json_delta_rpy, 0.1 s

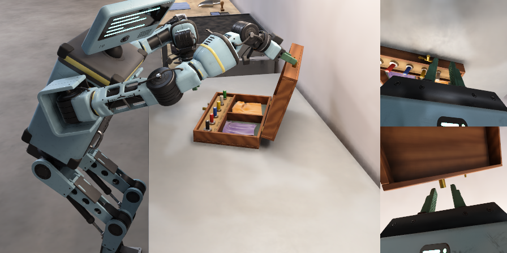R 789 -18 322, 72 43 -53, -43 89 14, 34. L 412 205 112, 21 -3 -98, 10 100 -1, 28. Base. Camera 724 -1434 794, -18 87 -47, 98 19 -4

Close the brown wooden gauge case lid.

{"right": {"position": {"x": 4.2, "y": 2.7, "z": -3.0}, "rotation": {"roll": -0.2, "pitch": -0.1, "yaw": 0.0}, "grip": 0.19}}
